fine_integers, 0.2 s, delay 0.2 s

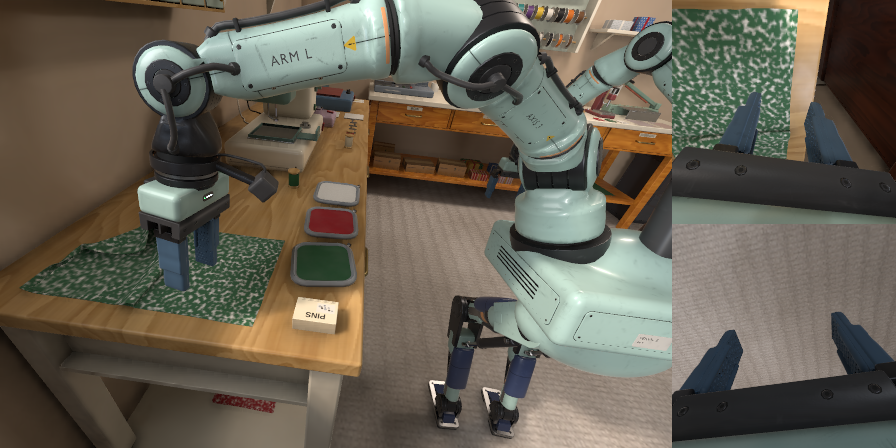R 363 3 685, 0 0 -100, 0 100 0, 94. L -325 716 838, -10 8 -99, -98 16 11, 47. Camera -609 525 1118, 84 3 -55, 10 -99 9
36348,328,68522,-16,31412,-4,9400,-32457,71617,83757,20038,-23725,-1951,4735

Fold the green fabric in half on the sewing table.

36350,324,68524,-15,31409,-4,9400,-33107,68741,83654,22216,-22228,-59,4735
